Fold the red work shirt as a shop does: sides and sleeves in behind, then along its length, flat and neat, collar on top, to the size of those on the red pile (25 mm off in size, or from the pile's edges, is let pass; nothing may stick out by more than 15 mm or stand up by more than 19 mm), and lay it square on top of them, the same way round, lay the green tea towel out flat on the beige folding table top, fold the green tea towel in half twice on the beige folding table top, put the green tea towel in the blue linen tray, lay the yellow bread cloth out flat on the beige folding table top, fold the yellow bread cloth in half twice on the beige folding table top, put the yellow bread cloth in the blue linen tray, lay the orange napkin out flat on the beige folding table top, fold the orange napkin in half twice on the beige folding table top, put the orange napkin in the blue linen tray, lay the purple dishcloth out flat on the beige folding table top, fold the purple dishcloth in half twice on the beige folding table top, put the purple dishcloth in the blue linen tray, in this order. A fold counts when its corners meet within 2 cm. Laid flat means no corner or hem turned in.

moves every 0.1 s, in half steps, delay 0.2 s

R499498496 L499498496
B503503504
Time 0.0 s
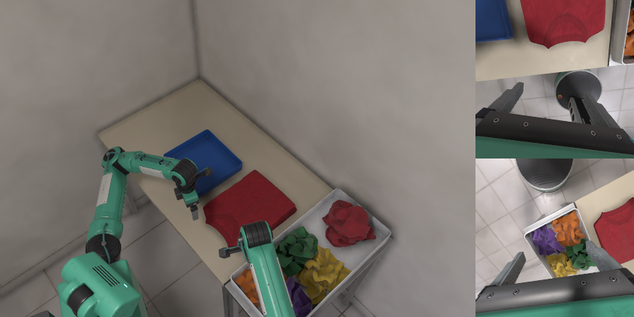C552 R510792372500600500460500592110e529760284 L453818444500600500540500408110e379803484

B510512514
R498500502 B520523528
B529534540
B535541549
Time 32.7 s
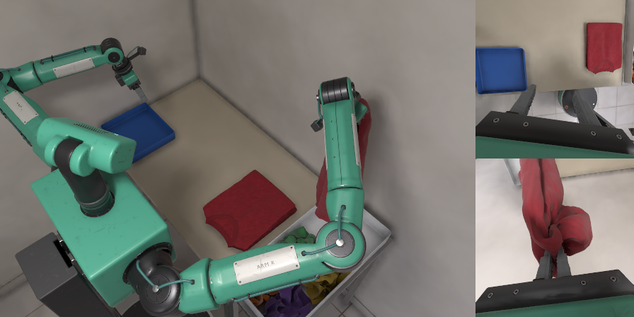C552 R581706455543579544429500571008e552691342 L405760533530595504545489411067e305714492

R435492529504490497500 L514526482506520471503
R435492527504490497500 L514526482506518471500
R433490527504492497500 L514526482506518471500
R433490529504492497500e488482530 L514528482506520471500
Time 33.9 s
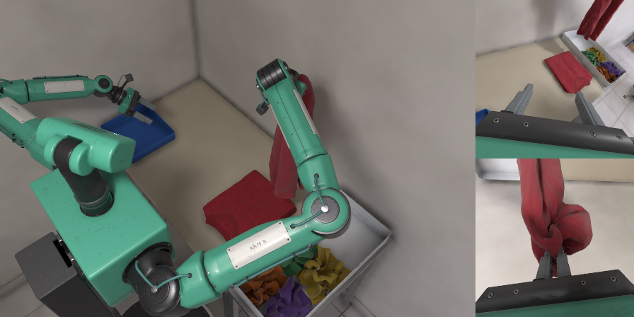C552 R540702477538574556418499557008e546684358 L414779523580559490496488401077e296714481

R439492526504492497500 L512526482508518473503
R443492524504492497500 L512522484507516475500
R452494519504494497500e490498517 L508518487505514479500e512540515
R465494513502496498500 L507512489504510485500e507542505
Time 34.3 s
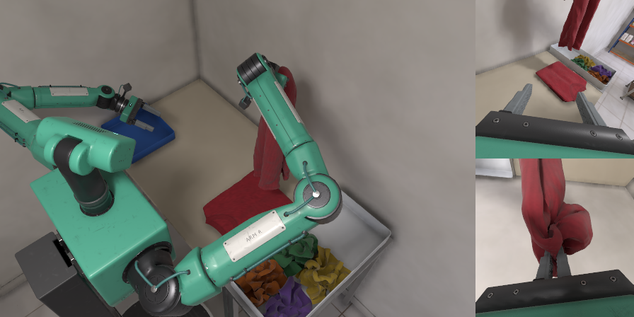C552 R527701484536572560415499552008e542682365 L417785521588543481481495402080e297721484

R477496507502496500500 L507506491505508489500e505534503
R488496502
L501500494
hold
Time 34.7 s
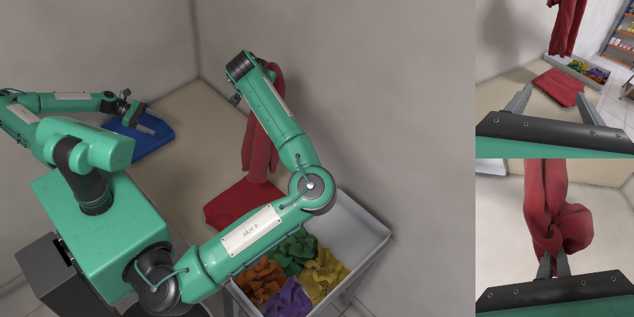C552 R520701487535570562413499549008e540682370 L418788519591534476474500403080e299729485

hold
hold
R497496496500500498500
hold
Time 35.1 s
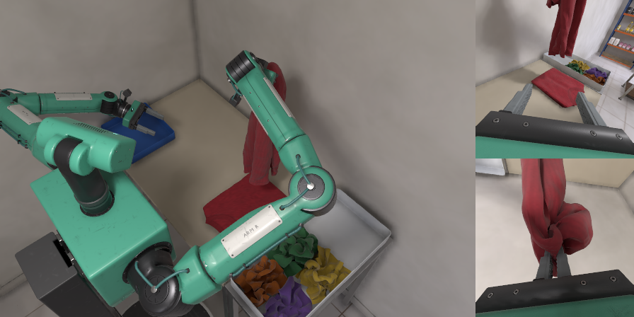C552 R520701487535570562413499549008e540681370 L418788519591534476474500403080e299729485

hold
hold
hold
hold
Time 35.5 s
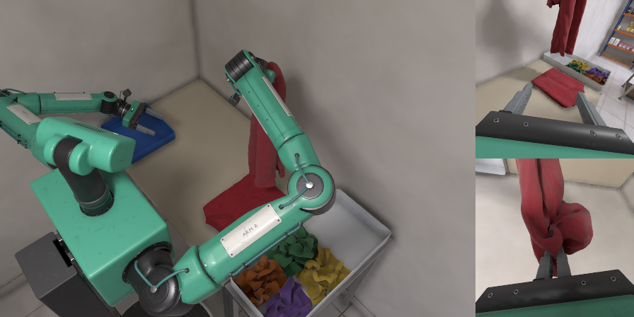C552 R520700487535570562413500550008e539681370 L418788519591534476474500403080e299729485

hold
hold
hold
hold
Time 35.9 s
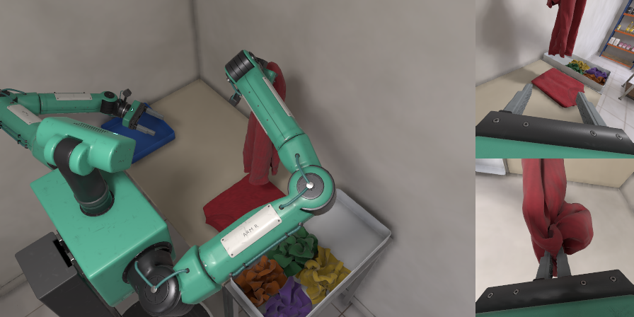C552 R520700487535570562413500550008e539681370 L418788519591534476474500403080e299729485

hold
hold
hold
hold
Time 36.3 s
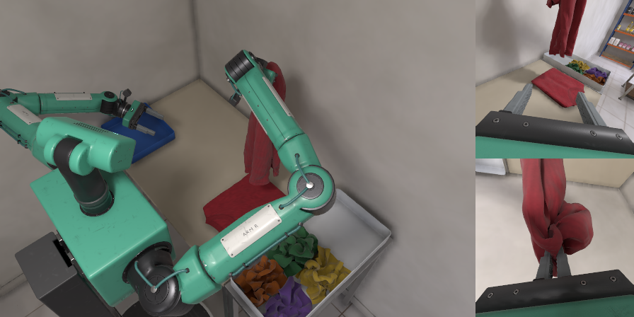C552 R520700487535570562413500550008e539681370 L418788519591534476474500403080e299729485

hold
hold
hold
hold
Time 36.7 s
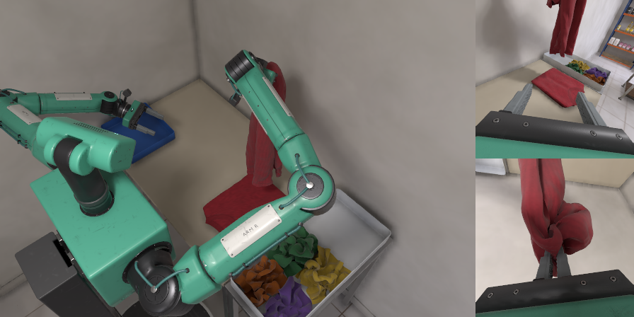C552 R520700487535570562413500550008e539681370 L418788519591534476474500403080e299729485

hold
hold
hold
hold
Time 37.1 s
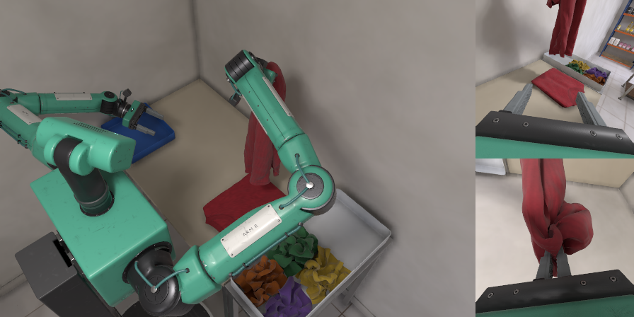C552 R520700487535570562413500550008e539681370 L418788519591534476474500403080e299729485

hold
L499496494
L501496492500504502500
L505496489501506506500
L508496485499508508500
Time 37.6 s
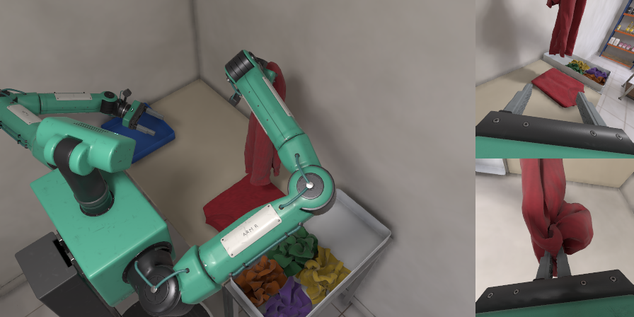C552 R520700487535570562413500550008e539681370 L418788519591534476474500403080e298729485

L509494481499512510500
L511494478500514512500
L513496474500516514500e522482527
L514498470500518516500
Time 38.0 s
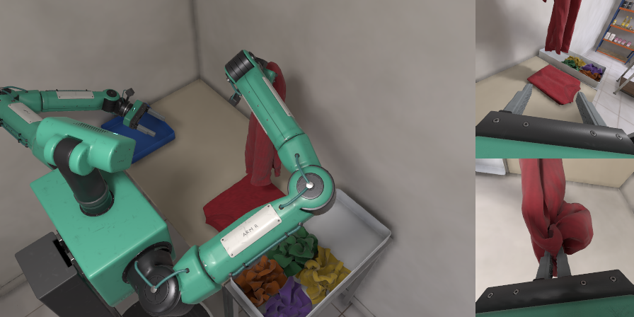C552 R520700487535570562413500550008e539681370 L420788516586540469467498406080e301727488

L515500466500520518500
Re498502502 L515502464501520520500e531486534
L517504461501520524500
L519508459502520526500
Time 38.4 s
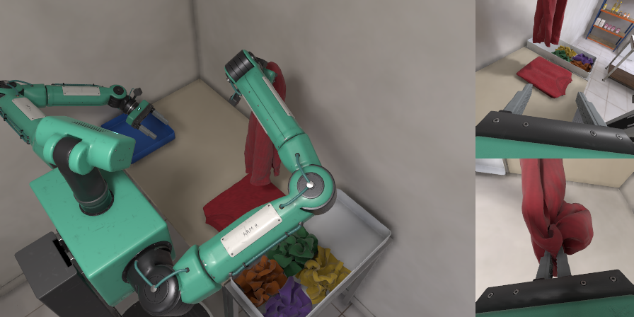C552 R520701487535570562413500550008e539681370 L423788511576550458455493411080e306724494

L521510461504520526500
L521514461506520527500
L523516461508518529500
Re499500504 L525518464508514529500e552516537
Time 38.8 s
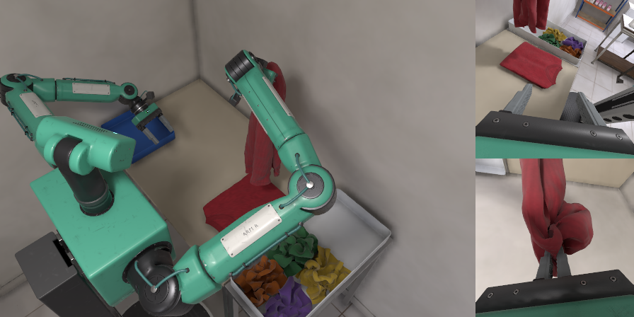C552 R520700487535570562413500550008e539681370 L426790504561561450446486417080e311723499

L526518466510512527500
L527524464512510529500e555542533
L532524467514506526500e552552529
L533520477515498520500e545552522
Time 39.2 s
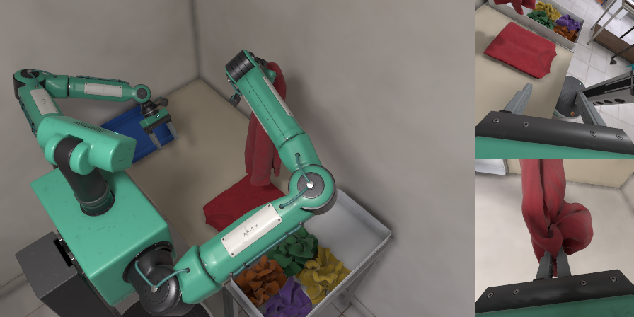C552 R520700487535570562413500550008e539680370 L432794496540576448440479423080e324727508

L534518481516494516500e543556516
L534516485518490514500e540564511
L533514491518484512500e535568503
R499498494 L532512498515476508500e530570496
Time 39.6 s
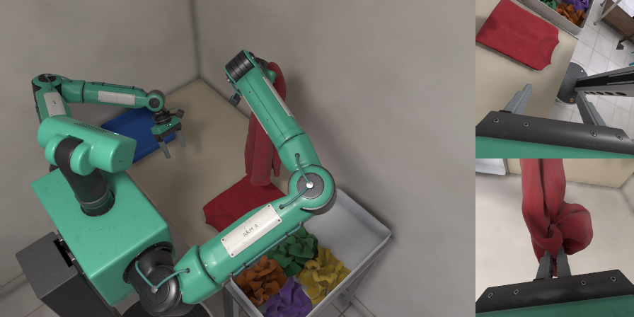C552 R520701487535570562413500550008e539681370 L438799493529585456444478420080e330736511

L531510504515472506500e523572491
L527508508514466502500e518574483
L522506515514462500500e513574478
L513504522512458500500e508574473
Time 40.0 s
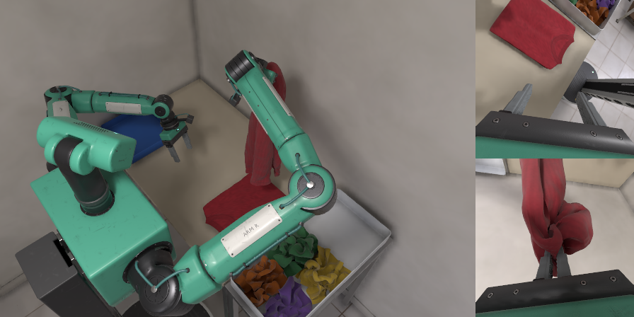C552 R520700487535570562413500550008e539680370 L445802493529591471458484410080e336750510

L508502527510456499500e504572467
L500502532510454497500e499566464
L493502535510452497500e495562462
L483502537508452497500e495558460
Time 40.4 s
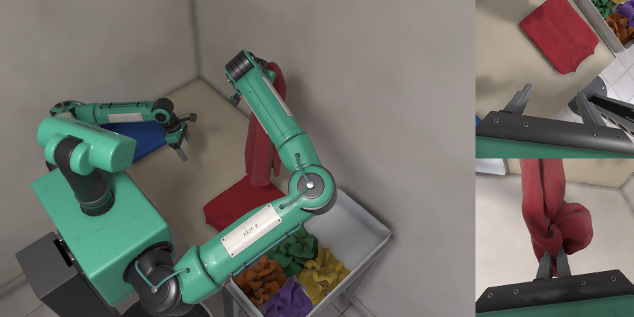C552 R520700487535570562413500549008e539680370 L448803498535593488487492401080e337764504

L477502537506452497500e492552459
L471502536506454497500e490544459
L468502535506456497500e491540461
L466504533504460499500e491536463
